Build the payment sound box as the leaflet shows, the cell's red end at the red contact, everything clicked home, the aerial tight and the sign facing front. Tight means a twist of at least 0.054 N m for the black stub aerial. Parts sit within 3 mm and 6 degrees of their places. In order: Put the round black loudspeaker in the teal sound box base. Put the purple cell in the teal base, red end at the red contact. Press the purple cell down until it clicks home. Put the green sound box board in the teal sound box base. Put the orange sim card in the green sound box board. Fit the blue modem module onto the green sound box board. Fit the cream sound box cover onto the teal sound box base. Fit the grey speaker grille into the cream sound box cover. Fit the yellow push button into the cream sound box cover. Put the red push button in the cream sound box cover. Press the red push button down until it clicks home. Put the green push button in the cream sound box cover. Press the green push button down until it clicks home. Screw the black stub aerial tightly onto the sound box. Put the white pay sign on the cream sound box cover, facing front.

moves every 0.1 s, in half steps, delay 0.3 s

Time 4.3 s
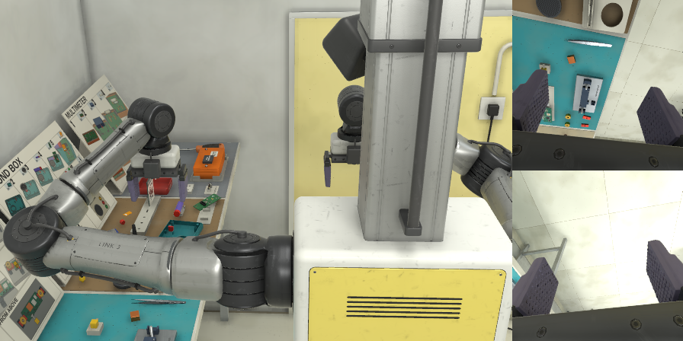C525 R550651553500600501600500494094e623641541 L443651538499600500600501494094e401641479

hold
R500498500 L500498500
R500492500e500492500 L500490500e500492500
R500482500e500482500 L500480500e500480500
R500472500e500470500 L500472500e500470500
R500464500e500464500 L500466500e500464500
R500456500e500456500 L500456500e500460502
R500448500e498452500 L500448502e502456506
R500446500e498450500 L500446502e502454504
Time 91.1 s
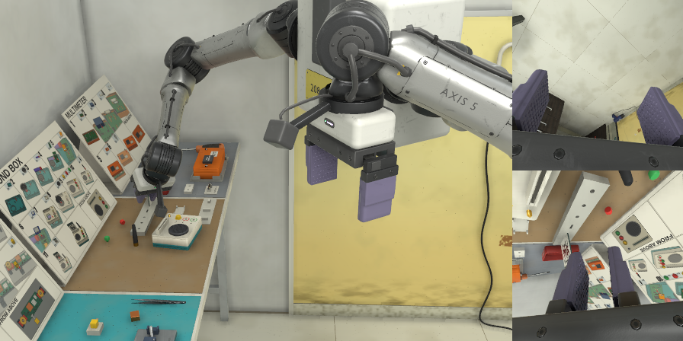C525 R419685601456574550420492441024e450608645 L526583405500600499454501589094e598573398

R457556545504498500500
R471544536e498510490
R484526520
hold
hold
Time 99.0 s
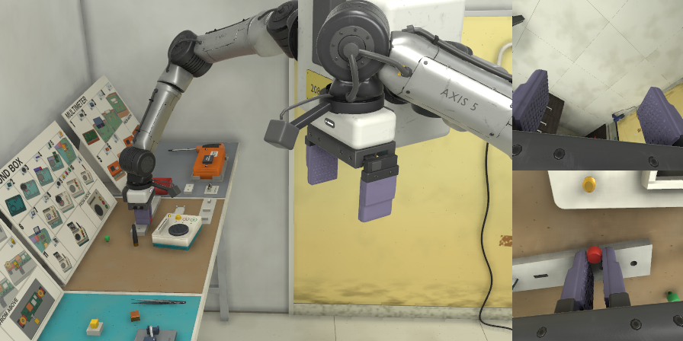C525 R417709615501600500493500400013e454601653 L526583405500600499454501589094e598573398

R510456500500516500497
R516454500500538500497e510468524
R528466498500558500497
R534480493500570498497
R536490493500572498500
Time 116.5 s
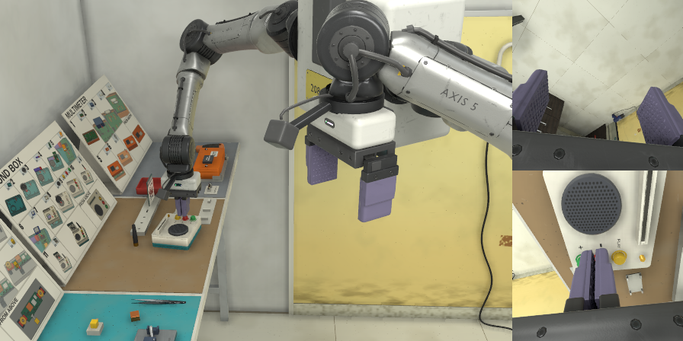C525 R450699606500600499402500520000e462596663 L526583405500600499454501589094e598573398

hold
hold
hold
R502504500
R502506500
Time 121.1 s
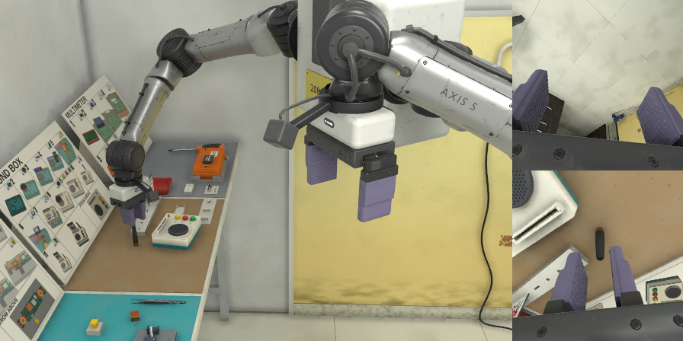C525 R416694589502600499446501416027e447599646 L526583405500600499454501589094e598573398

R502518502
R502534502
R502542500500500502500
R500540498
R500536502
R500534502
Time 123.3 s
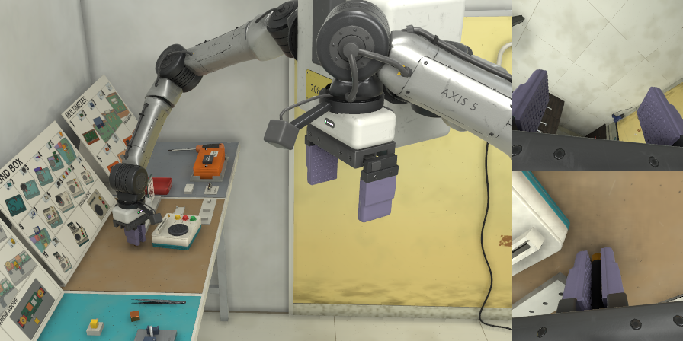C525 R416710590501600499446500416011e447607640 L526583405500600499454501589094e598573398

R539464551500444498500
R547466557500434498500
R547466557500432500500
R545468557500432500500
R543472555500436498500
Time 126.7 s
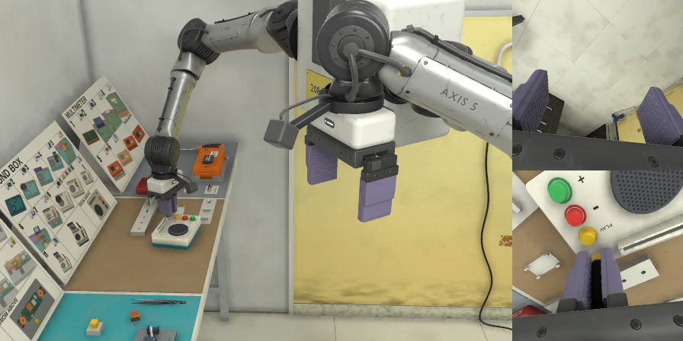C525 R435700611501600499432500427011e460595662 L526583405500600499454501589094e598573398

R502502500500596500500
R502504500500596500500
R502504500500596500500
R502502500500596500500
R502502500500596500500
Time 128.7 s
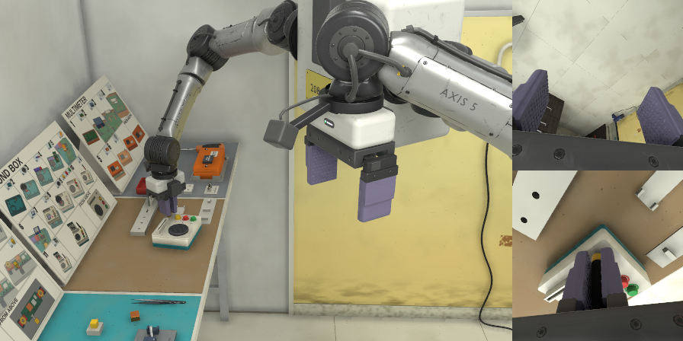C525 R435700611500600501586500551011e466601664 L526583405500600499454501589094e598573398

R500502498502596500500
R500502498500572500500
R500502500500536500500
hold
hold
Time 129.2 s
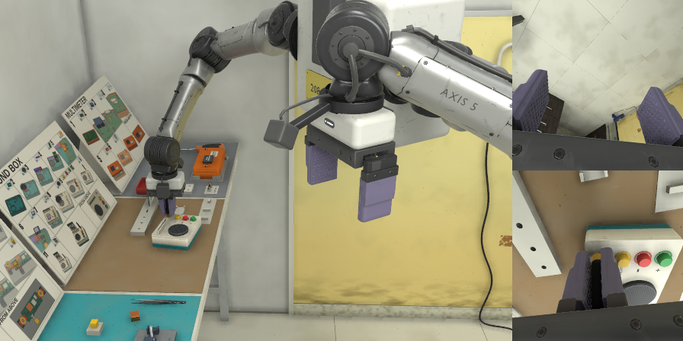C525 R435700611501600501598500479011e467602665 L526583405500600499454501589094e598573398

R500502500502498500514
R500502498502498500513
hold
R498502500
R498500500500492500500
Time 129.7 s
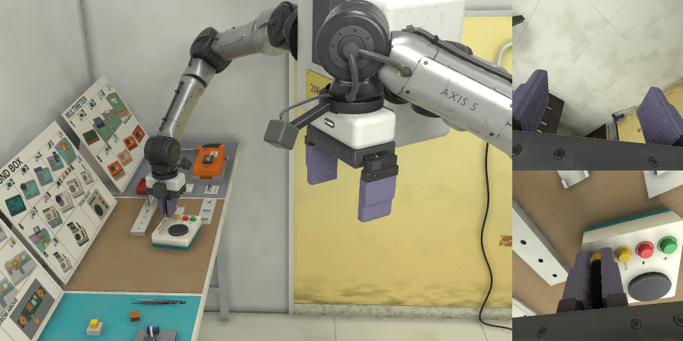C525 R435700611501600502595500470015e467602665 L526583405500600499454501589094e598573398

R500500500500454500500
R500500500500412500500
R500500500500390500500
R498500502500384498500
R498500500500384498500
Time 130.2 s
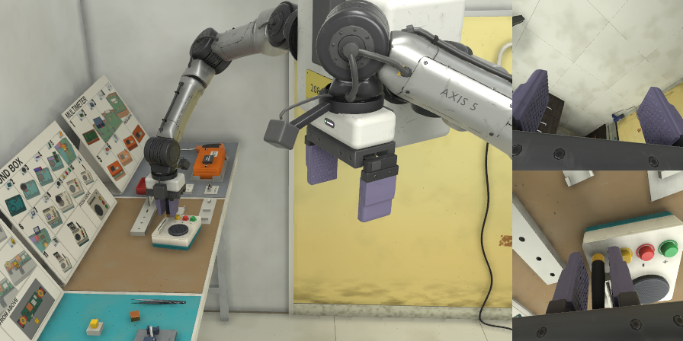C525 R435700611500600502600500491024e467602665 L526583405500600499454501589094e598573398

R500500500500384500500e490490496
R500500500498384500500
R500500500498384498500
R500500502500384498500
R500500500500386500500
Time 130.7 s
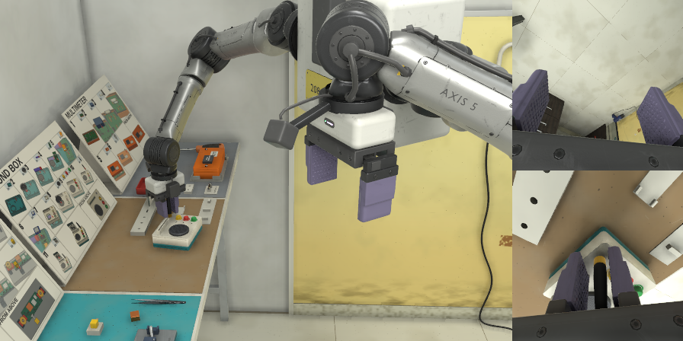C525 R435700611499600501560500580024e465600664 L526583405500600499454501589094e598573398

R502500500500384500500
R500500498500384500500
R500500500500384500500
R500500500500384500500
R502500502500384500500
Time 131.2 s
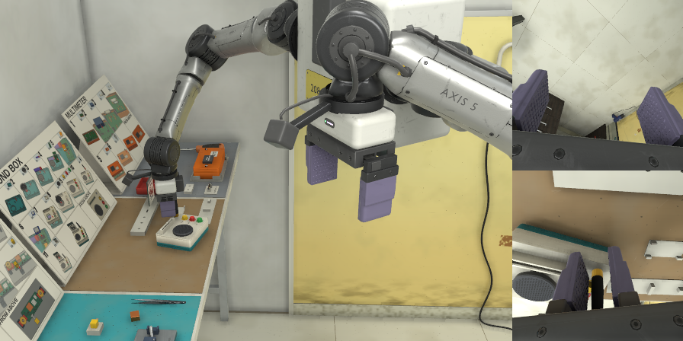C525 R435700611499600500453500588024e464600664 L526583405500600499454501589094e598573398

R502500500500384500500e492490496
R500500502500386500500
R498500502500384500500
R500500502500384498500
R500500500500392498500
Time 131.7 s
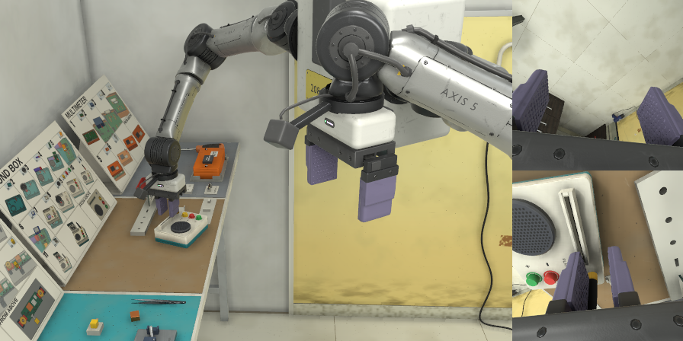C525 R435700611500600499400500506024e463598663 L526583405500600499454501589094e598573398

R500500500500430500500
R500500500500472500500
R500500500500494500500
hold
hold
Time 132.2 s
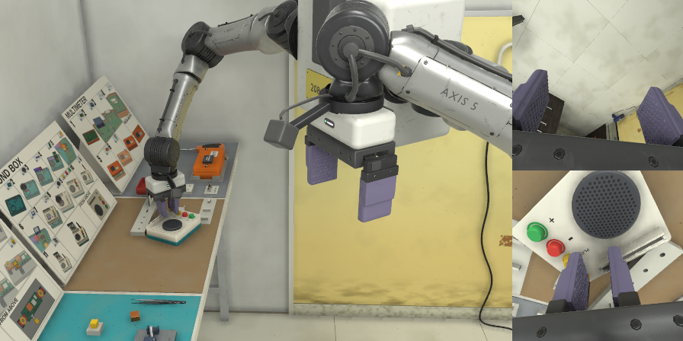C525 R435700611501600499421501438024e462597663 L526583405500600499454501589094e598573398

R502492496
R506488494500500500510
R510490498
R516498506
R520500512
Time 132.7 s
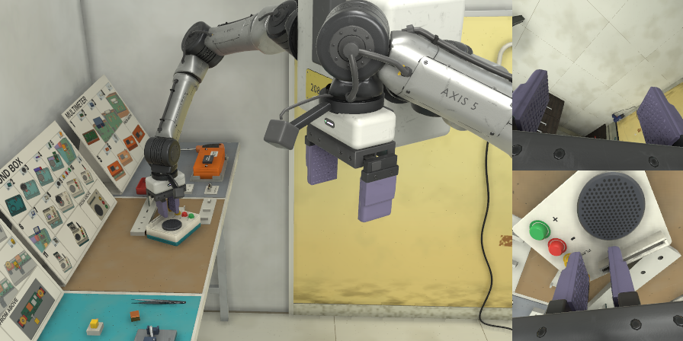C525 R435699610501600499422501438024e462597663 L526583405500600499454501589094e598573398

R516500516
R504500518
R494500522500500500492
R486500524
R480500526500500500490
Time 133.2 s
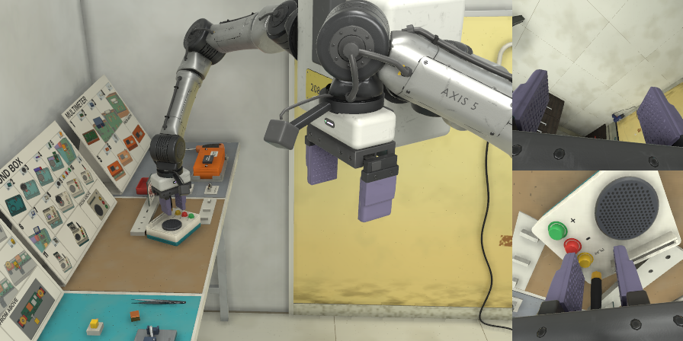C525 R439699613501600499422501438034e464595665 L526583405500600499454501589094e598573398

R480500522
R486498514500494500500
R494500508500460500500
R498500502500424500500
R500500500500404500500
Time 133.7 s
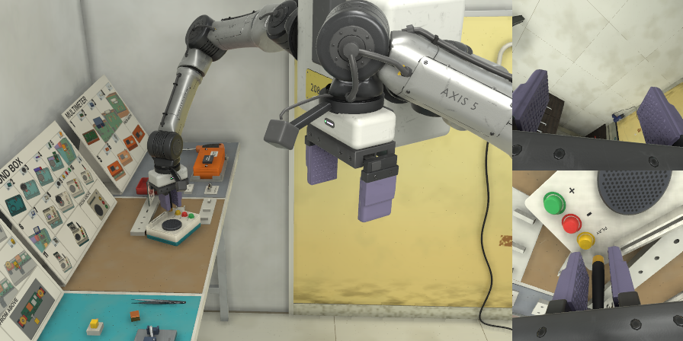C525 R435699619501600499423501437024e465593666 L526583405500600499454501589094e598573398

R500500498500400500500
R502500500500398500500
R500500500500398500500
R500500500500398498500
R500500500500398498500
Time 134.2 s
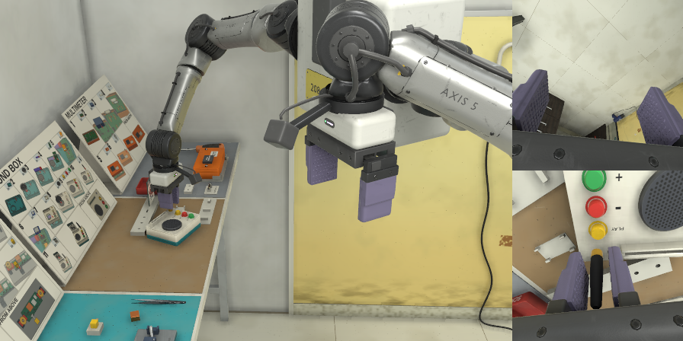C525 R435699619501600500481501402024e464593666 L526583405500600499454501589094e598573398

R500500500500400500500e492492496
R500500500498406500500
R500500500498438500500
hold
hold
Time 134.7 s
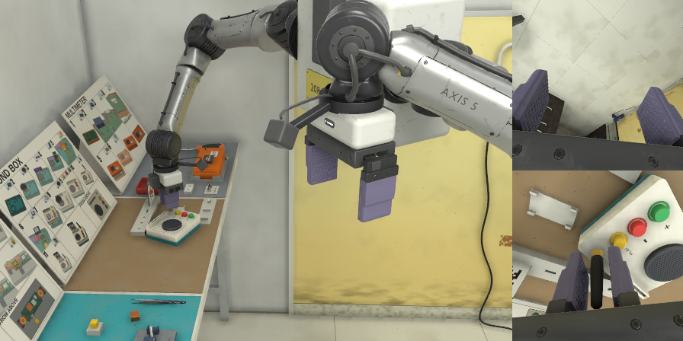C525 R435699619501600502565501424024e463592665 L526583405500600499454501589094e598573398

hold
R498500500500500500476
hold
hold
hold
hold
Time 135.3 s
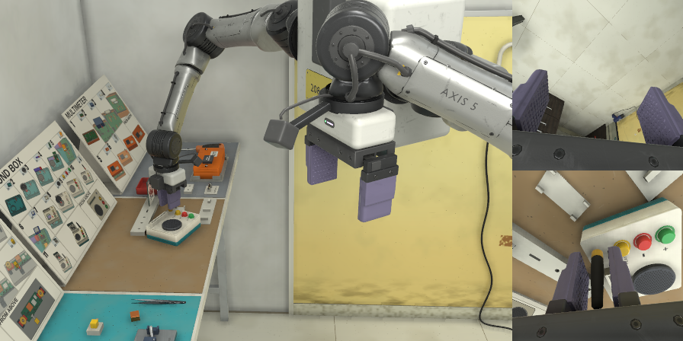C525 R435699619501600501578500438024e463592665 L526583405500600499454501589094e598573398

hold
hold
R502500496
R502500492
R502500484
R500500480
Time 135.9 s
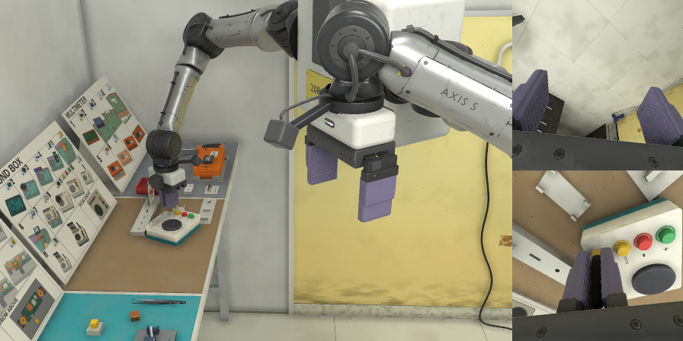C525 R435699619501600501578500438011e463592665 L526583405500600499454501589094e598573398

R500500476
R500500476
R502500478
R502500482
R502500488
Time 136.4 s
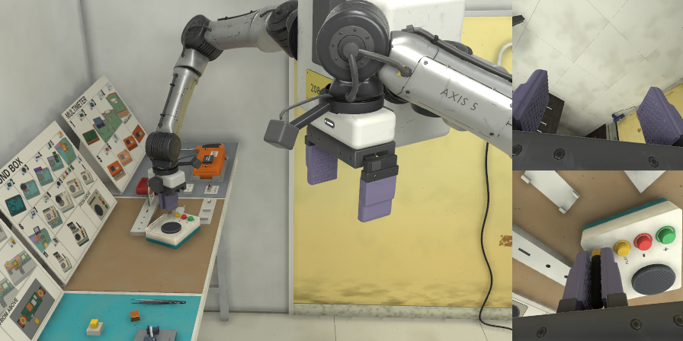C525 R435699614501600501578500438011e461593663 L526583405500600499454501589094e598573398

hold
hold
R500500500
R500500500500506500500
R500502500500538500500
R500502500500572500500
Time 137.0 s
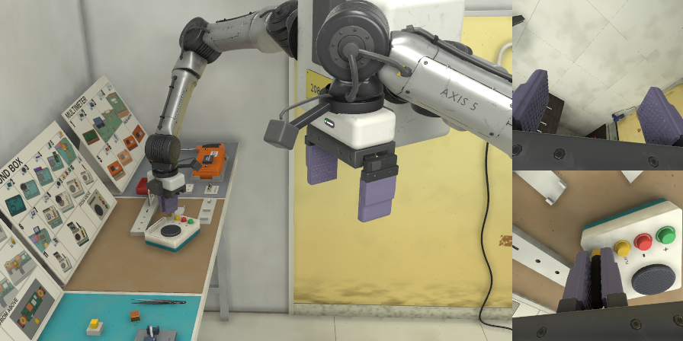C525 R436699611501600501578500438011e461594663 L526583405500600499454501589094e598573398

R500504500500588500500
R500504500502592500500
R500504500502594500500
R500502500500594500500
R500502500500594500500
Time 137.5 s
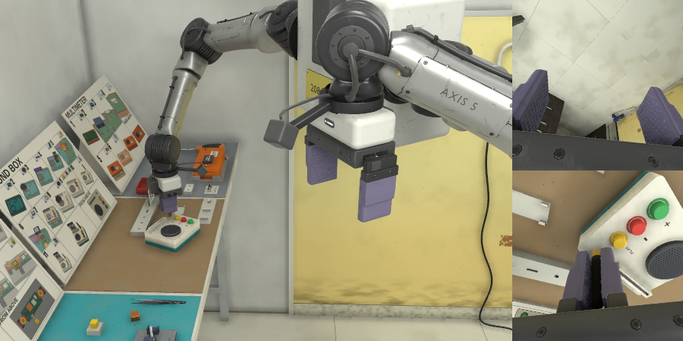C525 R435699611502600501524500403011e461595663 L526583405500600499454501589094e598573398

R500504500502594500500
R500502500502594500500
R500502500500594500500
R500504500500594500500
R500502498502592500500
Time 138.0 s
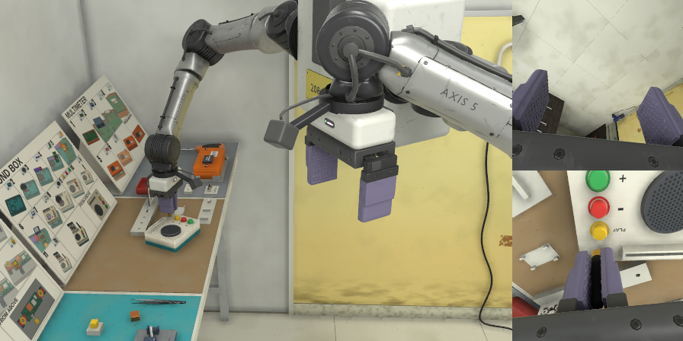C525 R435699612502600500451501413011e463596664 L526583405500600499454501589094e598573398

R500502498502592500500
R500502498500594500500
R500504500500594500500
R500502500502594500500
R500502500502594500500
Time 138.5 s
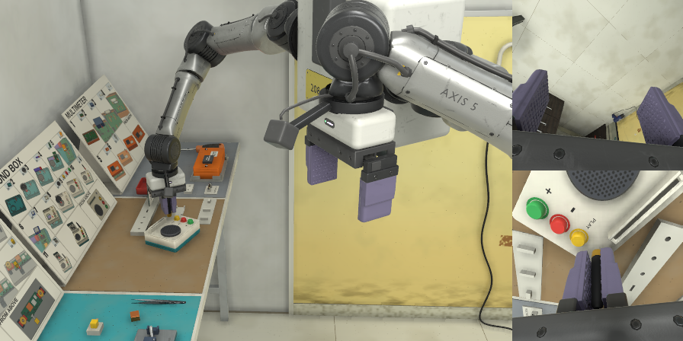C525 R435699612501600499403500477011e464597664 L526583405500600499454501589094e598573398

R500504500500592500500
R500502500500592500500
R500502500502594500500
R500502500502594500500
R500504500500594500500
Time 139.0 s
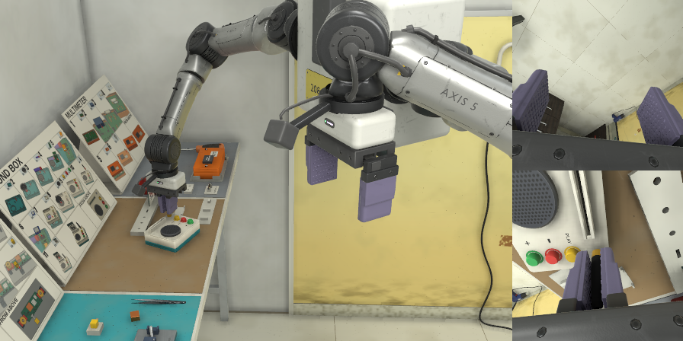C525 R435699612500600499417500556011e465599665 L526583405500600499454501589094e598573398

R500502500500592500500
R500502500502594500500
R500502500502592500500
R500504502500592500500
R500502502500594500500
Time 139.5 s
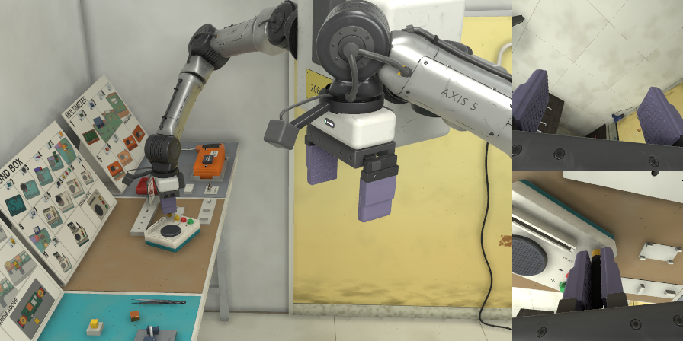C525 R436699612499600500486500599011e466600665 L526583405500600499454501589094e598573398

R500502502502594500500
R500502500502592500500
R500504500500592500500
R500502500500594500500
R500502502502594500500
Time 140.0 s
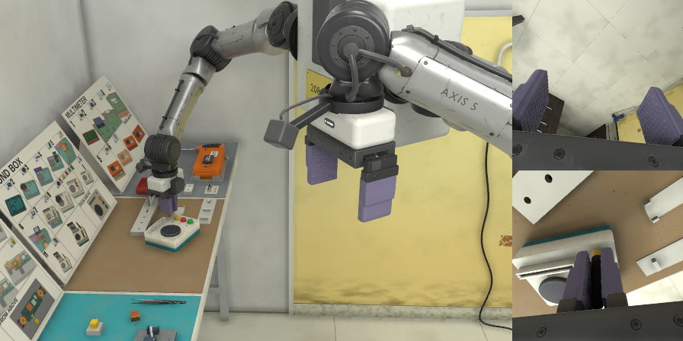C525 R436699611499600501569500572011e468601666 L526583405500600499454501589094e598573398

R502502502502594500500
R502502502500594500500
R502502502500586500500
R502502500502556500500
R502502500502522500500
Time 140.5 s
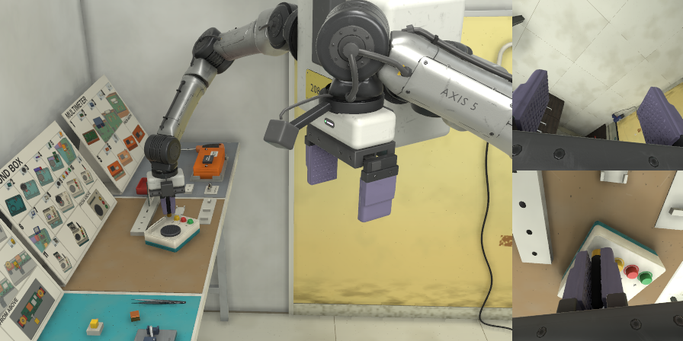C525 R436699611500600501600500506011e469603666 L526583405500600499454501589094e598573398

hold
hold
R502502500500500500515
R502502500500500500513
hold
R500502500
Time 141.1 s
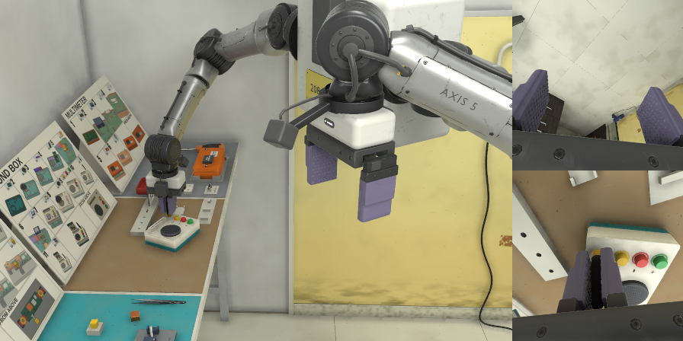C525 R436699611500600501598500480011e470603666 L526583405500600499454501589094e598573398

R498500500500492500500
R498500500500454500500
R500500500500414500500
R500500500500392500500
R500500500500388498500
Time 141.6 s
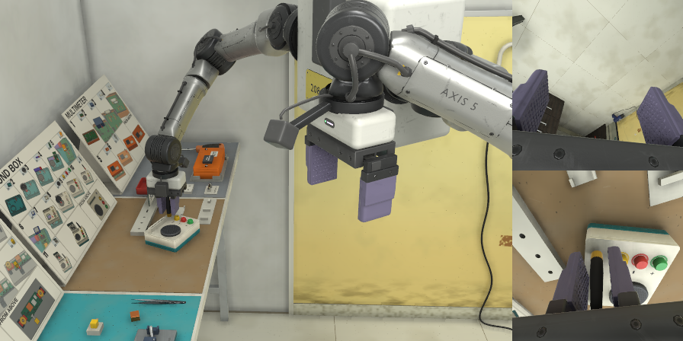C525 R436699611500600502599500485024e470603666 L526583405500600499454501589094e598573398

R500500500500386498500
R500500500500386500500
R500500500500386500500
R500500502500388500500
R500500502500388500500e490490496
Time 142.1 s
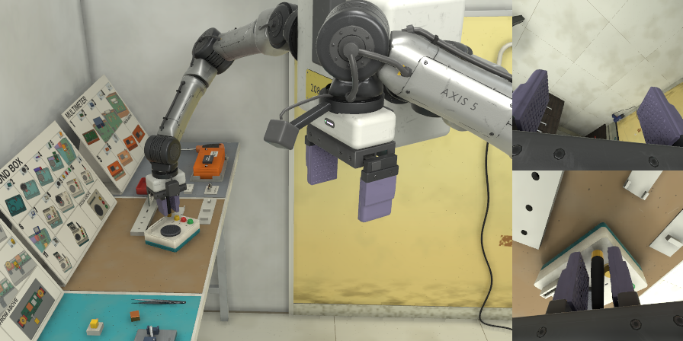C525 R436699611499600501562500579024e468602666 L526583405500600499454501589094e598573398

R500498500500386500500
R498498498500386498500
R500500498500388498500
R500502500500388500500
R500500500500386500500
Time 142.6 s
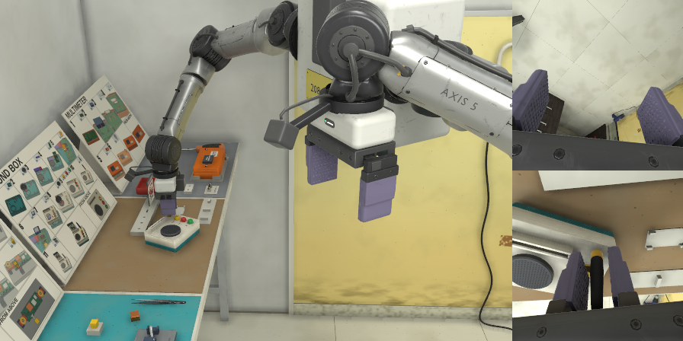C525 R436699612498600500476500597024e466600665 L526583405500600499454501589094e598573398

R500500500500386500500
R500500500500388498500
R500500500500388498500
R500500500500386500500
R500500500498386500500
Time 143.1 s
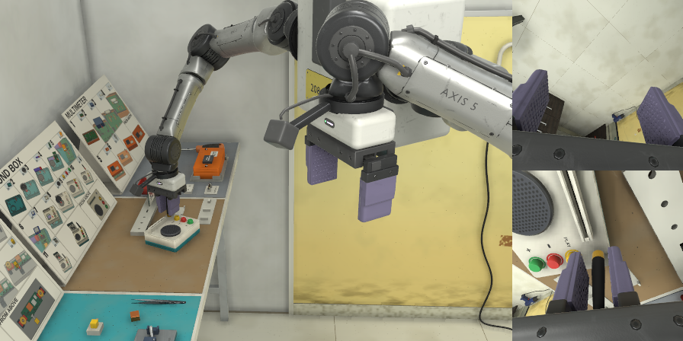C525 R435699612500600499405500532024e465600665 L526583405500600499454501589094e598573398

R500500500500388500500
R500500500500388500500
R500500500500394500500
R500500500500430500500
R500500500500472500500
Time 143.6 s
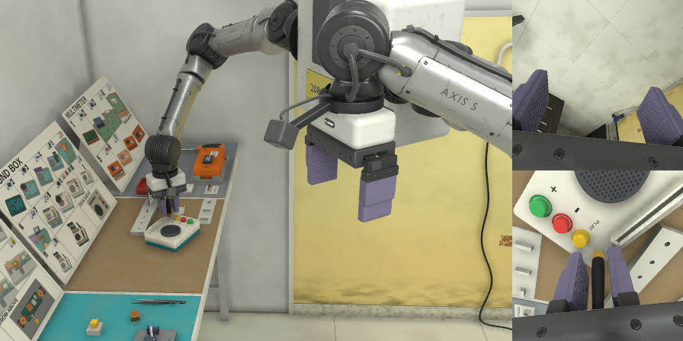C525 R435699612501600500422501438024e465599664 L526583405500600499454501589094e598573398

hold
hold
R498500500500500500476
R498498500
R500496500
R500496500
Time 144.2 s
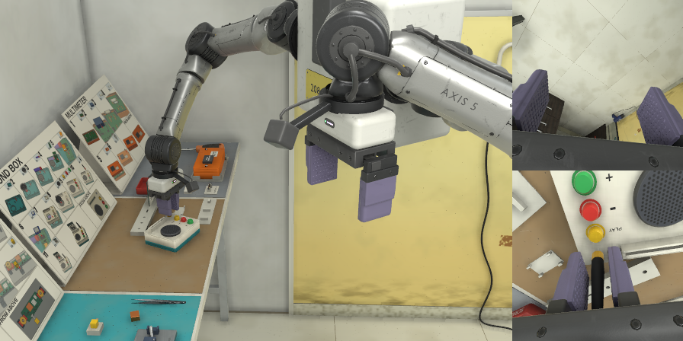C525 R435699611501600500453501412024e464598664 L526583405500600499454501589094e598573398

R500498500500508500500
R500500500500538500500
R500500500500572500500
R500500500500590500500
R500502500500594500500
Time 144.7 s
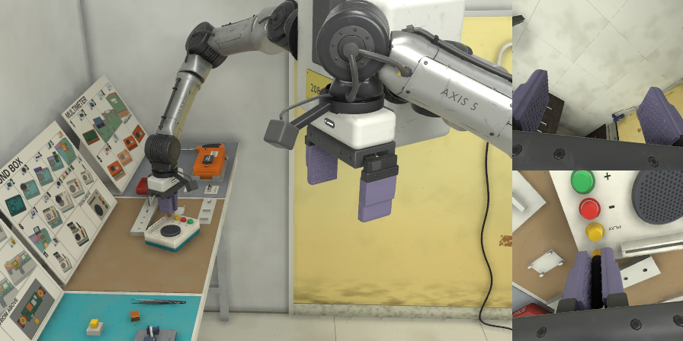C525 R435699612501600500444501417011e464598664 L526583405500600499454501589094e598573398

R500504500500594500500
R500504500500594500500
R500504500500594500500
R500504500500594500500
R500504500502594500500
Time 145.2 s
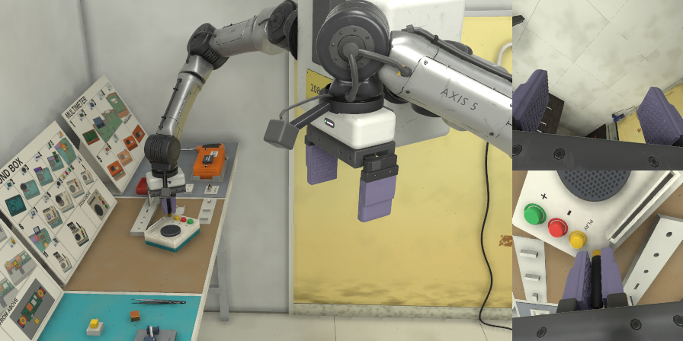C525 R435699612501600499401500484011e466599665 L526583405500600499454501589094e598573398

R500504500502594500500
R500502500500594500500
R500502500500594502500
R502504500502594500500
R502504500500594500500
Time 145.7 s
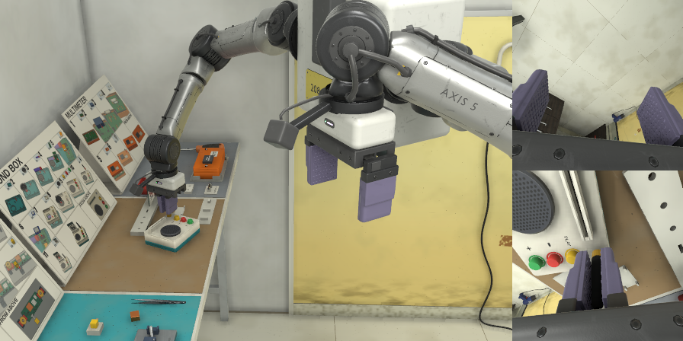C525 R435699612500600499427500569011e467601665 L526583405500600499454501589094e598573398

R502502500500594500500
R502502500502594500500
R502504500502594500500
R500504500500594500500
R500502500500594500500
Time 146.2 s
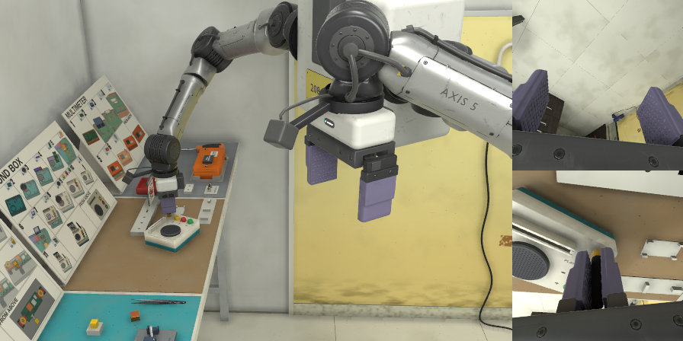C525 R436699612499600500503500600011e468602666 L526583405500600499454501589094e598573398

R500502500500594500500
R500504500502594500500
R500502500502594500500
R500502500500594502500
R500504500500594502500
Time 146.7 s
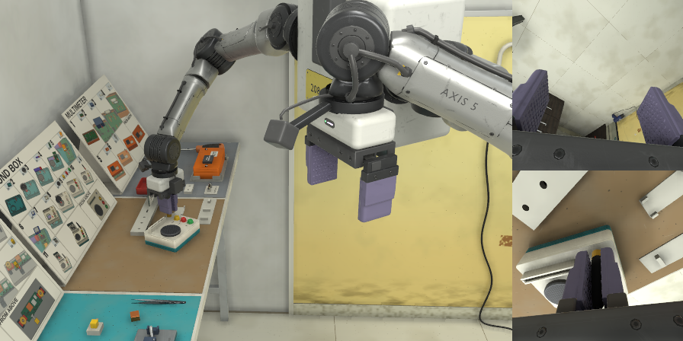C525 R436699612500600501576499565011e470604666 L526583405500600499454501589094e598573398

R500502500500594500500
R500502500502594500500
R500502500502572500500
R500502500500536500500
hold
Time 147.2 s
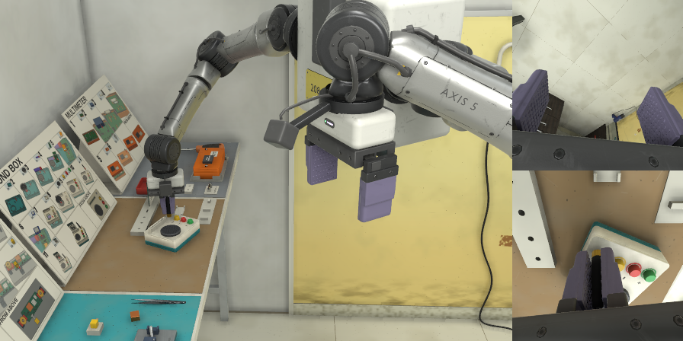C525 R436699611500600502600500496011e472606667 L526583405500600499454501589094e598573398

hold
R500502500500498500514
R500502500500498500513
hold
hold
hold
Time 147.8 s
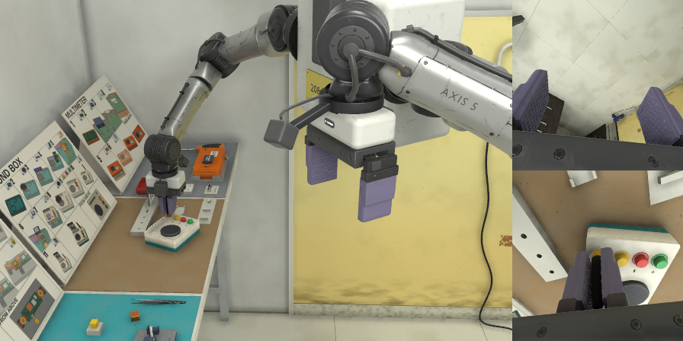C525 R435699611501600501598500480011e472606667 L526583405500600499454501589094e598573398

hold
R500500500500490500500
R500500500500454500500
R500500500500416500500
R500500500500396500500
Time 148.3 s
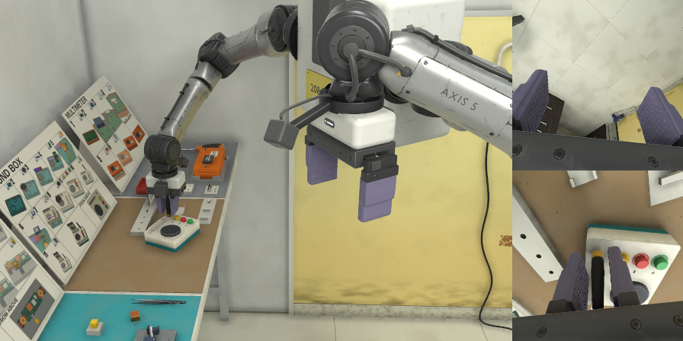C525 R436699611501600501598500481024e472606667 L526583405500600499454501589094e598573398

R500500500500392500500
R500500500500392500500
R500500500500392500500
R500500500500392500500
R500500500500392498500
